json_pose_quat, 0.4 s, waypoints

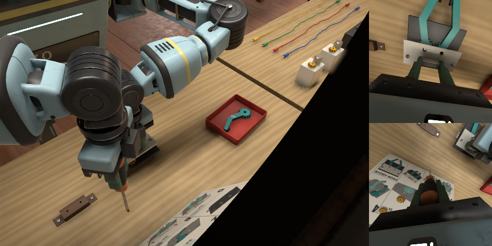R 550 -38 249, 0 0 -100, -71 71 0, 29. L 385 66 70, 0 0 -100, -10 99 0, 39. Base. Camera 838 -115 688, -53 42 -74, 60 80 2
{"right": {"position": [0.550, -0.038, 0.249], "rotation": [0.001, -0.384, 0.924, -0.001], "gripper": 0.029}, "left": {"position": [0.385, 0.066, 0.070], "rotation": [0.000, 0.051, -0.999, 0.001], "gripper": 0.039}, "base": [0.000, 0.000, 0.000]}

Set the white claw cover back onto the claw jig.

{"right": {"gripper": 0.000}, "left": {"position": [0.385, 0.067, 0.069], "rotation": [-0.001, 0.047, -0.999, 0.001], "gripper": 0.029}}
